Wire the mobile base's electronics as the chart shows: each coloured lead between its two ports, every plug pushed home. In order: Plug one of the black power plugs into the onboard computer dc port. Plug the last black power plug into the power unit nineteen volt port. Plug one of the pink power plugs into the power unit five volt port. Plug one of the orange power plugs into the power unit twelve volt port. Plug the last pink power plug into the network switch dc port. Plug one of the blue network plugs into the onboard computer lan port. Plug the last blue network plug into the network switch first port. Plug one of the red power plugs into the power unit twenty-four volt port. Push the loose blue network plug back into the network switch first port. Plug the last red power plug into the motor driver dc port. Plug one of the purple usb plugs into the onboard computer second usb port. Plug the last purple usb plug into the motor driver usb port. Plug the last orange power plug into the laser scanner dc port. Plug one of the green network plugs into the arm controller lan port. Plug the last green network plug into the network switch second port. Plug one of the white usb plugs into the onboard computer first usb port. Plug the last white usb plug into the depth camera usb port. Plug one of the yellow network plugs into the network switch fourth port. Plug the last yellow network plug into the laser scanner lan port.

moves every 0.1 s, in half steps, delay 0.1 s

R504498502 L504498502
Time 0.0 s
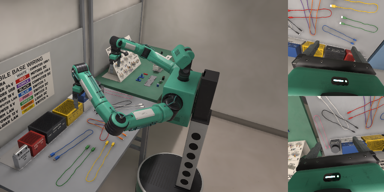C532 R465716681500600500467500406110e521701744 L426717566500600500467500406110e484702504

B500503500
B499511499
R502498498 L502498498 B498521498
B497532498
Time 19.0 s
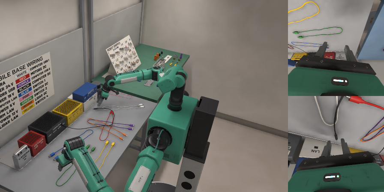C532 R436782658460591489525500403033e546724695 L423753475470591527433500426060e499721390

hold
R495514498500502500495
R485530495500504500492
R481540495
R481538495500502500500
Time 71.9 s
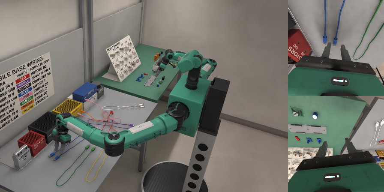C532 R549753746459591503493500400060e662721748 L397783526484596475583500445029e483722487

L487540490e494508511
L492532492
L497524493
L500512496
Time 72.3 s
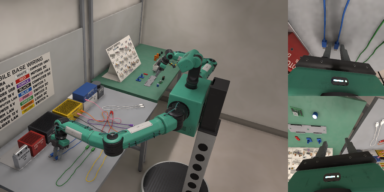C532 R549753746459591503493500400060e662721748 L395792525484596475583500445029e482724489

L501502497
L502498499
L502496499500500500471
L502498499
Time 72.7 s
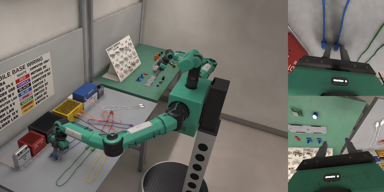C532 R549753746459591503493500400060e662721748 L395793524484596475583500445029e482724489

hold
hold
hold
hold
L503478501
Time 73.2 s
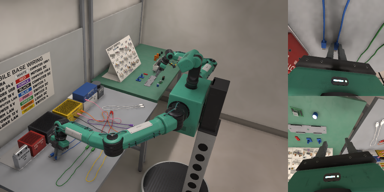C532 R549753746459591503493500400060e663721748 L395792524484596475583500445014e482724489

L502456506500506500500
L506440519498522501500
L509438535498538501500
L512440547500552500500
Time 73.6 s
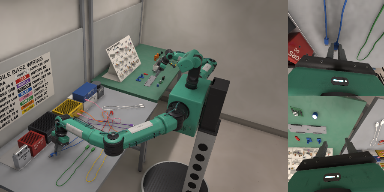C532 R549753746459591503493500400060e662721748 L395784527481595476577500436014e482722488

Re497500503 L512442558500560500500e504478494
L514458568501564502500e500482500
L516474578501566502500e494492507
L517488584500566500500e492496512
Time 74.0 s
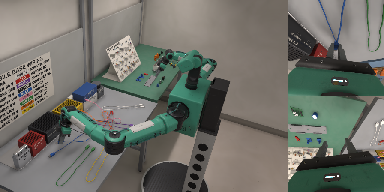C532 R549753746459591503493500400060e662721748 L397774540472595487542500409014e483718487

L518496586500564500500
L519502585501564502500
L520508581501564502500
L516514573501558502500
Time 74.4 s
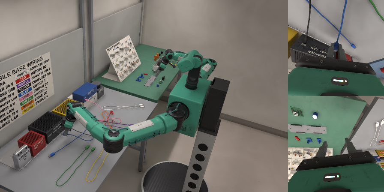C532 R549753746459591503493500400060e662721748 L401773558469595501497500400014e482718489

L508520564500552500500
L491528550502536499500
L473534538502522499500
L468530527501510502500e479506537
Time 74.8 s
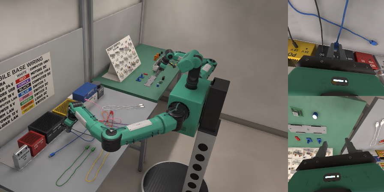C532 R549753746459591503493500400060e662721748 L400779571471595511464500407014e479721494

L474522516501504502500e483506531
L485508505e490502517
L497502499500500500500e497504508
hold
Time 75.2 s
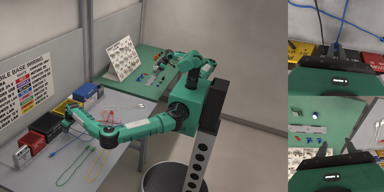C532 R549753746459591503493500400060e662722748 L395783574471595512461500408014e475722500

hold
hold
hold
L490500502501500502500
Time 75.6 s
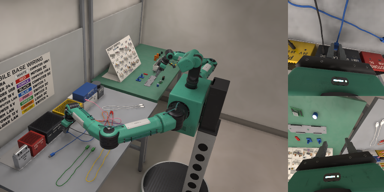C532 R549753746459591503493500400060e663720748 L396783574471595512461500408014e475722500

L480500504502502504500
L477500508
L482500508
L483500507501500502500
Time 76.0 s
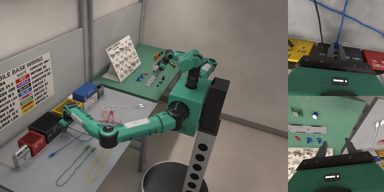C532 R549753746459591503493500400060e663720748 L392783575470594513461500408014e474723502

L485498505
L485498506
L482500508501500502500
L482500508
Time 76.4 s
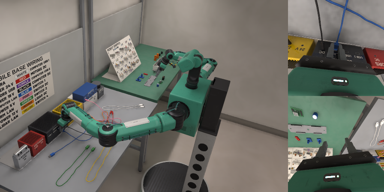C532 R549753746459591503493500400060e663720748 L389783577469594513461500408014e473724505

L479500507502500504500
hold
L486500504
hold
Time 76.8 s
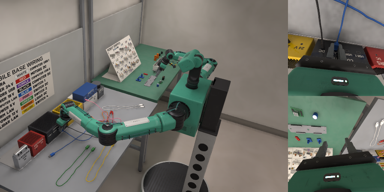C532 R549753746459591503493500400060e662720748 L387783577470595513461500408014e472724507

hold
L496500500502500504500
L503498497
L504498498
hold
